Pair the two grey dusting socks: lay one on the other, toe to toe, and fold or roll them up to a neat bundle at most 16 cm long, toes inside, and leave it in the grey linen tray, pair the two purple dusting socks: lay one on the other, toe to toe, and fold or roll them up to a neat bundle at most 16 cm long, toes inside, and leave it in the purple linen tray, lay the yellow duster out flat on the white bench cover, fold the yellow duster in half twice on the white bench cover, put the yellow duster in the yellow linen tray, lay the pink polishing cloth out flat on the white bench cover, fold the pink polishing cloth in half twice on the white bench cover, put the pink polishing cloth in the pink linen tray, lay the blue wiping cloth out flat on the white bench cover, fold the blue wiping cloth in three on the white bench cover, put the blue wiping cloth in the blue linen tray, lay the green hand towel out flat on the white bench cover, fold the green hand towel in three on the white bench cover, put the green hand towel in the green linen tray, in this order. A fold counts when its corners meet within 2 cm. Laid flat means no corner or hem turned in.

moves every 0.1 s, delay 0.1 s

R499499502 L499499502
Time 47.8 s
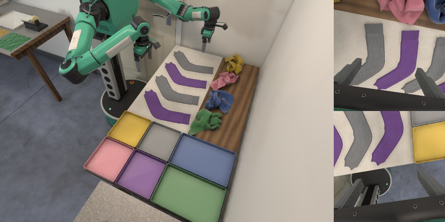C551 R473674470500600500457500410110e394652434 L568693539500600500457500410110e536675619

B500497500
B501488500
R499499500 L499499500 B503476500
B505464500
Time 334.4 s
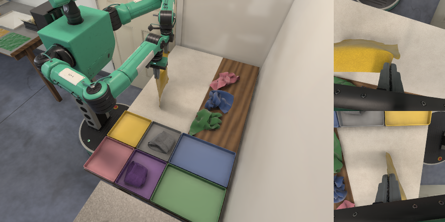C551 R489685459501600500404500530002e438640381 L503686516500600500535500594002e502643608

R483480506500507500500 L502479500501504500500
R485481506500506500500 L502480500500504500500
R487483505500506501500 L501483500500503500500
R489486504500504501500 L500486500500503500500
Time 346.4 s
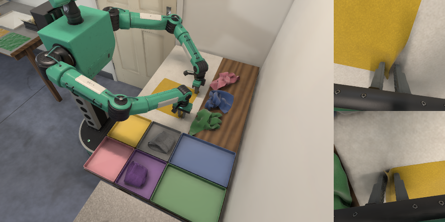C551 R526755442500600500410500543019e448674396 L555754495500600500543500590019e513671574

R498499500500500500491 L499499500500500500491
hold
R499499499500500500497
hold
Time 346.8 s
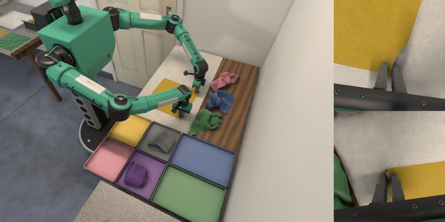C551 R526755442500600500410500543004e448674396 L555754495500600500543500590009e513671574

R499499500501500499505
hold
R498499499500500500500
hold
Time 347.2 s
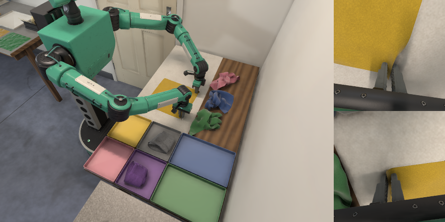C551 R526755442500600501410500543008e448674396 L555754495500600500543500590009e513671574

R499499500500500500495 L498498500500500499495
L498498500500500499495
L499499500
hold
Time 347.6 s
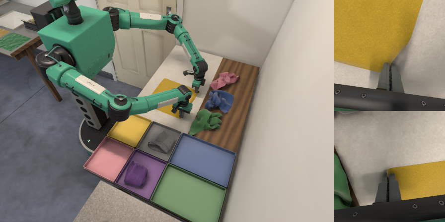C551 R526755442500600501410500543002e448674396 L555754495500600500543500590002e513671574

hold
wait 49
R498495499 L499495500
R498491499 L499491500
R499488499 L500487500
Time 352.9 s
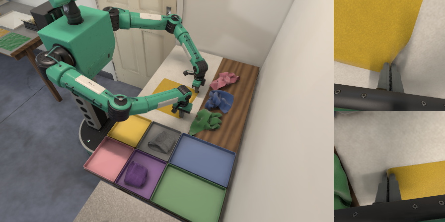C551 R526754442500600501410500543002e448674396 L555754495500600500543500590002e513671574

R498487499 L500486500
R498487499 L499486500
R499489499500500500515 L499488501500500500514
R501493498 L500492502
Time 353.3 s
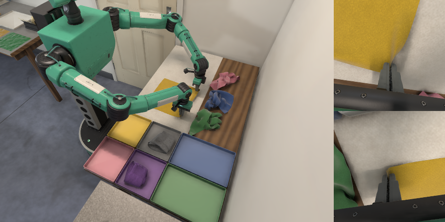C551 R526749442500600501410500543002e448672395 L556749495500600500543500590002e514669575

R503497497500500500523 L500496503501500500528
R504498497 L501498504
R505498497500500500517 L502498505500500500516
R505498497 L502498506e500498501
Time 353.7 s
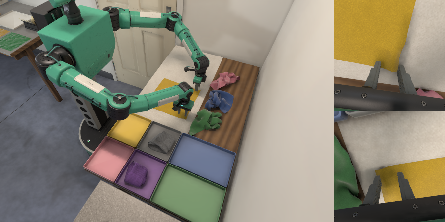C551 R528748440500600501410500543043e449671395 L556747497500600501543499591044e513668577

R504497498 L501498506
R501493499 L500493503
R499488500 L499487499
R498482500 L498481497
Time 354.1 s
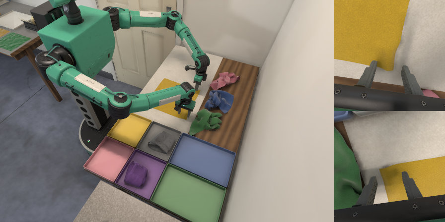C551 R530746440500600501410500543050e449670396 L557746499500600500543500590050e513666578

R497479501 L497479498
R498480500 L498479499
R497484500 L498484499
L498490499
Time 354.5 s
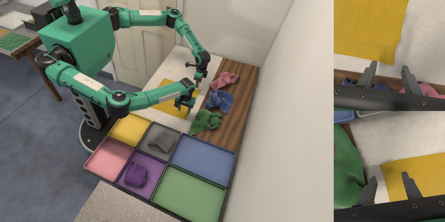C551 R529738440500600501410500543050e449666394 L557738498500600500543500591050e514663579

R499496499
R499499499
hold
R498499500500500500503 L499499499500499500500
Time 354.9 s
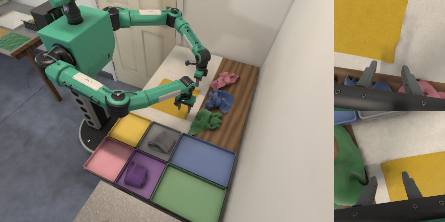C551 R529737440500600501410500543050e449665394 L557736498500600500543500591050e514663579

R499500500 L499501499500494500500
R499501500500500500496 L499502499500489500503
R499502499 L500503499500486500500e501500495
R500502499 L500503499501485500500
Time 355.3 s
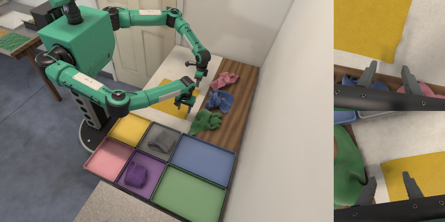C551 R529737440500600501410500543048e449665395 L557737498500600500535500594050e514664579

R500502499 L499503499501485500495
R500502500 L499503499501484500494
R499503501 L499504500500484500500
R499504501500500500503 L499504499500483500500
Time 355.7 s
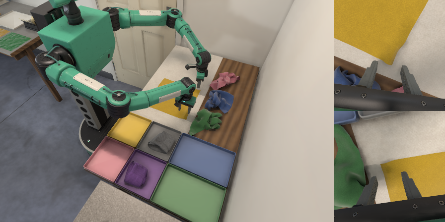C551 R530739440500600501410500543049e449666395 L557739497499600501513499599047e514664577

R500505500 L499504499500482500500
R500505500500500500494 L499504499501483500500
R500505500 L499504499501483500503
R500505500 L499504499500482500500
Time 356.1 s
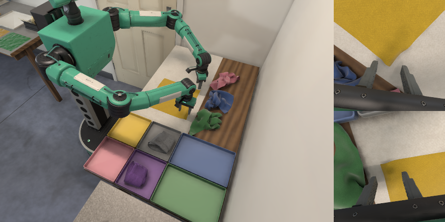C551 R530741440500600501410499543046e449668396 L557741497499600501488499599047e514665577

R501505500 L500504500500481499495e501501495
R501505500 L500504500501482500494
R500504499501500501500 L500503499501482500500
R500504499501500501497 L499504498500482500500
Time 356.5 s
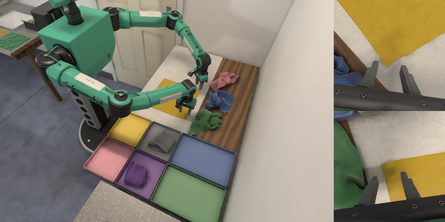C551 R531744441499600501410499543046e450669397 L558743497499600501463498593044e514666576

R501505500500500500507 L500504498500482500500
R501505501 L499504499500482500500
R500504500500500500500 L499504499501483500503
R500503499 L499504500501483500500
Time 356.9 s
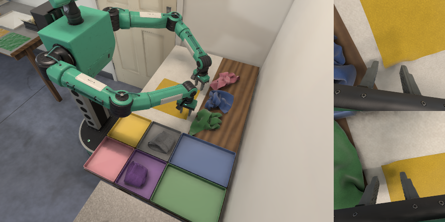C551 R532746441499600501410498543043e451671399 L558746497498600501437498578046e514668574

R499504499 L499503499500483500495
R499504500500500500503 L499503499500484500494e500501496
R499503501 L499503499500485499500
R500502500500500500494 L499503499500485499500
